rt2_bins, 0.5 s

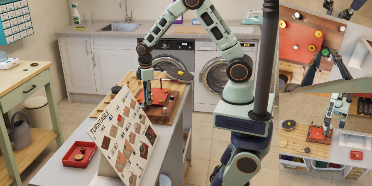R 484 4 108, -1 0 -100, -64 77 1, 38. Base. Camera -154 1291 803, 43 -80 -42, -89 -45 -6

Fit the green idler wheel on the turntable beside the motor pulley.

0 128 127 128 128 128 128 149 128 128 128
